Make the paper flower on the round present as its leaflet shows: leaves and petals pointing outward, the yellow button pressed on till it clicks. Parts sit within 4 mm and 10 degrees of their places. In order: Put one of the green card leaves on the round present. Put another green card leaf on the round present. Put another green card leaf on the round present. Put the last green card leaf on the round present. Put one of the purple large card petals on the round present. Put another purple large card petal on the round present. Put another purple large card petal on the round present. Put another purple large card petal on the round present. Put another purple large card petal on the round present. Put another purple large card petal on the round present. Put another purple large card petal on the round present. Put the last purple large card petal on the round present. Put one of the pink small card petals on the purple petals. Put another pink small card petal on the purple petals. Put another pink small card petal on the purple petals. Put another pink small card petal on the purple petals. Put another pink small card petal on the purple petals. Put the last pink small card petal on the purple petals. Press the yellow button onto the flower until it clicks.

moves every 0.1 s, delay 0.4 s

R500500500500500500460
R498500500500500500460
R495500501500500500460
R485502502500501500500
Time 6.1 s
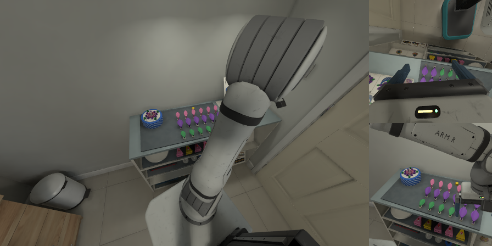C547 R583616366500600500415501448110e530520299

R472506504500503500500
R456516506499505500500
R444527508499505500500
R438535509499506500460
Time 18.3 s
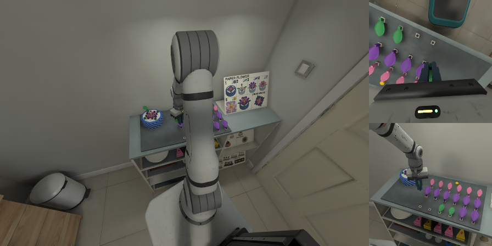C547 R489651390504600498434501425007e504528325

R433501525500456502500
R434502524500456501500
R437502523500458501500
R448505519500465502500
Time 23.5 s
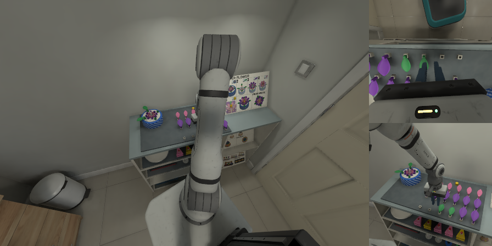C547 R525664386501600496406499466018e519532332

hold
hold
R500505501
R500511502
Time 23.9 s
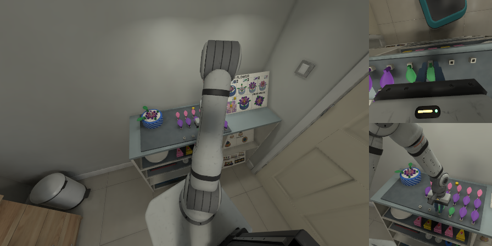C547 R530672385501600495404500474018e522536337

R500511502
R500506501500500500482
hold
hold
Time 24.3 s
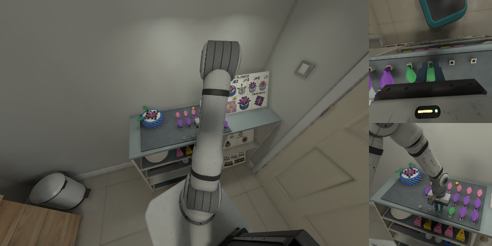C547 R530673385501600495404500473018e522536338

R500500500
R500499500
R500495500
R499488500500501500500
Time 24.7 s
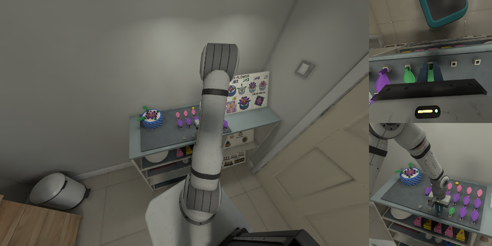C547 R530676386501600495404500473008e523538341

R497474501501502500500
R494461502500505500500
R485454505500514500500
R474455508500524500500
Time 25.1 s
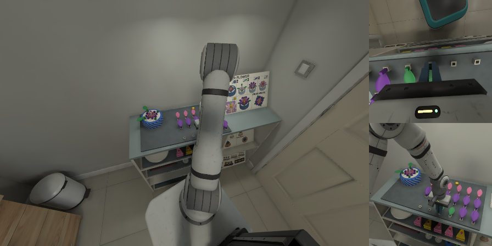C547 R530675386501600495404500473007e522538340

R463467512500533500500
R456480514500539500500
R452492515500543500500
R451498515500544500500
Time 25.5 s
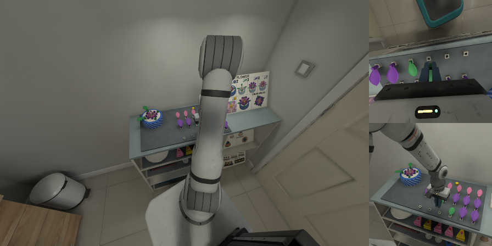C547 R526661387501600496401500483007e520531330

R452500514500544500500
R452501515501544500500
R451500516501544500500
R451500515501544500500
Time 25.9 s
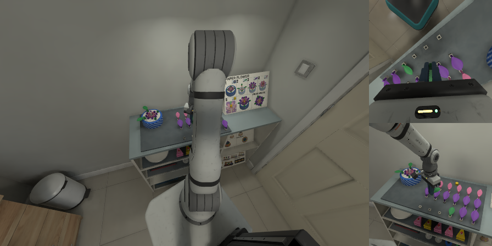C547 R509651392499600496407500536007e512529326

R452500515501544500500
R452501514500544500500
R452500515500544500500
R452500515500544500500
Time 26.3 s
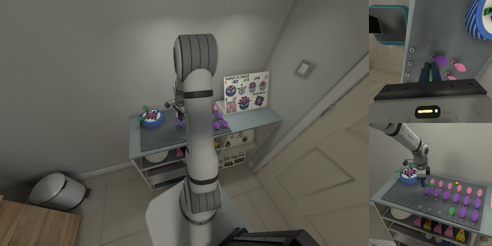C547 R489651398498600498446501584007e504531330

R452500515501544499500
R453501515501543499500
R459504513500537500500
R468507510500530500500
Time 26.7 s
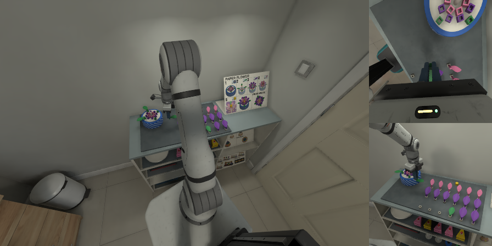C547 R468651404497600500506500600007e495536335

R480509506500520500500
R489510503501510500500
R496506501501504501500
hold
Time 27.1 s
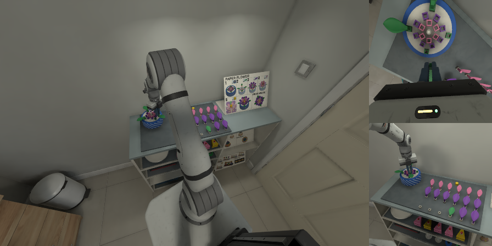C547 R449652410499600501561500579007e485542339

hold
hold
R500501500
R500502500
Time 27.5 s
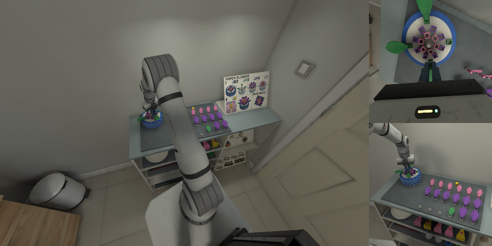C547 R443655411499600502575500566007e481546342

R500503501499500499500
R500504501
R500505500
R500505500
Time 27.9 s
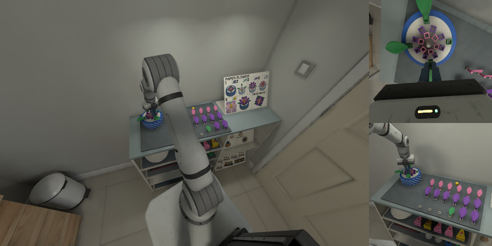C547 R443655411498600502575500566007e481546342

R500506500
R500506500
R500505500
R500502500500500500514
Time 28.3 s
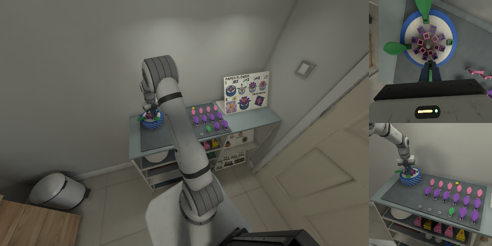C547 R443657412499600501575500566007e481547343

R500501500500500500503
hold
hold
hold
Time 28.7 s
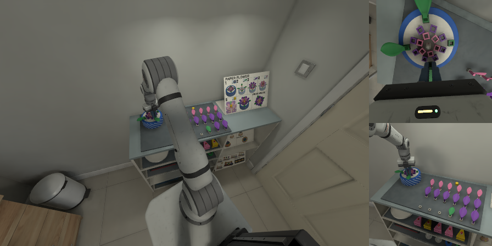C547 R443660412499600501575500566007e480548344

hold
hold
hold
R500493500
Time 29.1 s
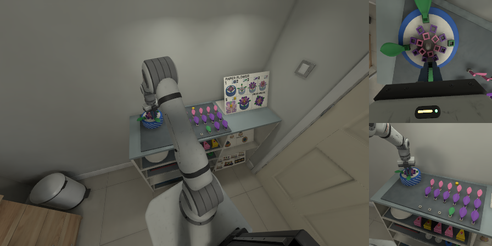C547 R443660412499600501575500566010e480548344

R501487499500499500500
R505485498500496500500
R512487497500491500500
R525492495500481501500
R538497491500471501508
R550499489500463501500
R555499487500459500500
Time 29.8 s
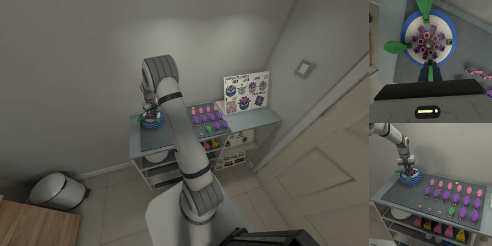C547 R444656411499600501574500568010e481546342

R557500487500457500500
R557500486500456501500
R557500487500456501500
R557499487500456500500
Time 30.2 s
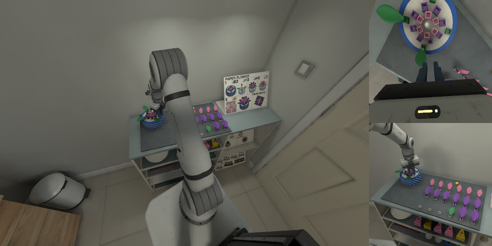C547 R458654408498600501543500590018e489540339

R557499487500455500500
R558500486499455500500
R558500487499456500500
R557500487499456500500
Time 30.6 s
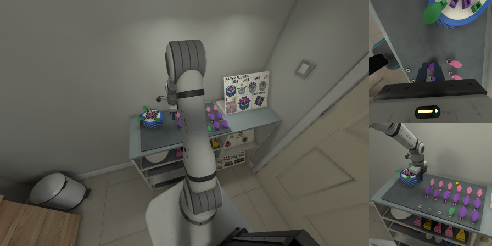C547 R482654403497600500483500598018e501535335

R557503487500456500500
R557508487500456500500
R556519487499457500500
R553529488499459499500
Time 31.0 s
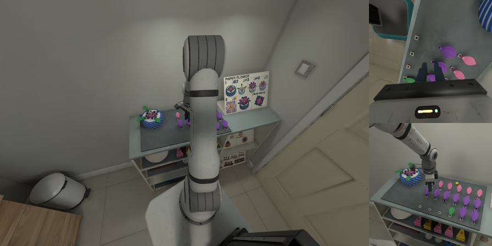C547 R506654398497600498427500569018e512532332

R544535491500466499500
R532534493500475499500
R519525496500485499500
R508514498500493499500
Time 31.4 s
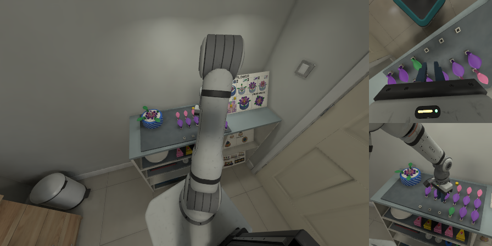C547 R530657393498600496401499513018e522532332

R502505499
R500502500
R500500501500500500500
hold
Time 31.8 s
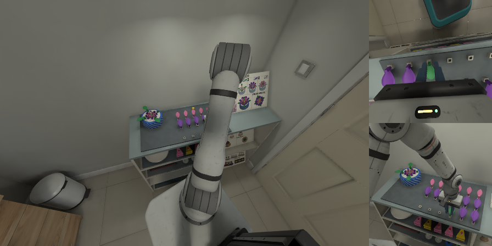C547 R544671389501600495403500475018e530537338

hold
R500505501
R500510502
R500510502
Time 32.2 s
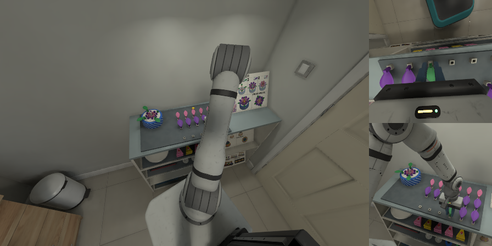C547 R545672389501600495404500474018e530538339

R500506501500500500482
hold
hold
hold
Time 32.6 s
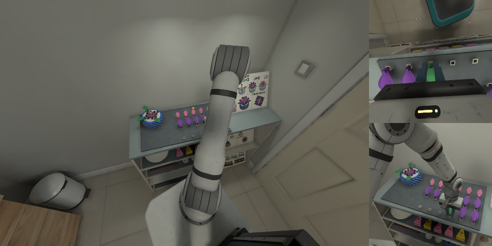C547 R545674390501600496404500474018e531539341

hold
hold
R500499500
R500495500
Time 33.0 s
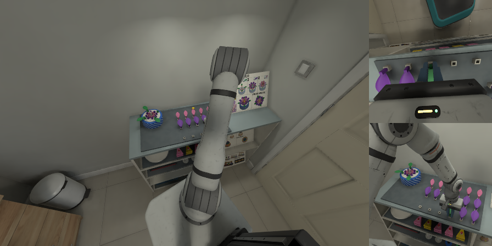C547 R545676390501600495404500474008e531540342

R499488500
R496473501500501500500
R491459504500503500500
R477452510500507500500
R463455515500512500500
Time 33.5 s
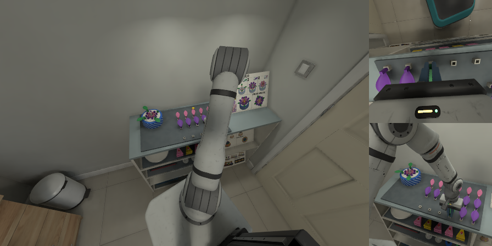C547 R545675390501600495404500474007e531540341

R448468521500516500500
R440482524500519501500
R435494526500521501500
R435499527501521501500
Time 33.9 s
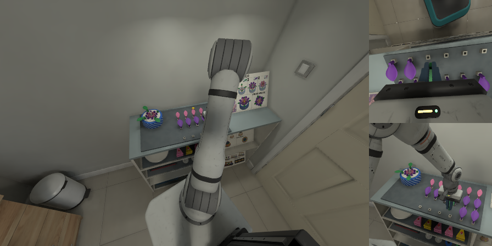C547 R540660392501600496402500478007e526533333

R434501527501521500500
R434501527501521500500
R434501527501521500500
R434501527501521501500
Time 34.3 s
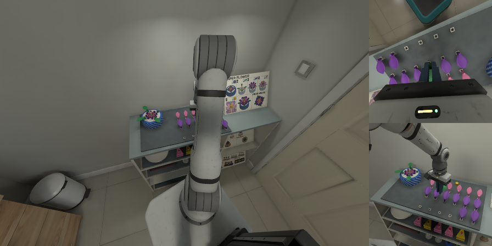C547 R517650401500600496400500505007e515532332

R434501526501521501500
R435502527501521500500
R436501527501521500500
R439502525501520500500
